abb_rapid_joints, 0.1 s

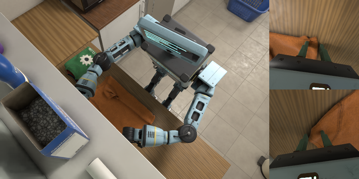R joints 105 16 -72 46 73 -95 -64, 666 -193 929, 0 0 -100, -100 -4 0, 44. L joints 109 22 -86 74 84 -91 -44, 592 132 928, 0 1 -100, 100 -8 0, 38. Torso joints 429. Base. Camera 696 253 2134, -29 -26 -92, -70 72 2
T_ROB_R: MoveAbsJ [104.9,15.6,-71.6,46.2,72.7,-94.8,-63.9], vmax, fine, tool0;
T_ROB_R: g_MoveTo 43.8;
T_ROB_L: MoveAbsJ [108.7,22.4,-85.7,73.6,84.2,-90.8,-43.7], vmax, fine, tool0;
T_ROB_L: g_MoveTo 37.9;
Set_torso [429.4];
Set_base [0.0,0.0,0.0];

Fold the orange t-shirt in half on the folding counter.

T_ROB_R: MoveAbsJ [104.1,15.6,-71.7,46.7,72.4,-94.3,-63.2], vmax, fine, tool0;
T_ROB_L: MoveAbsJ [108.0,22.2,-85.9,73.5,83.7,-90.1,-43.7], vmax, fine, tool0;
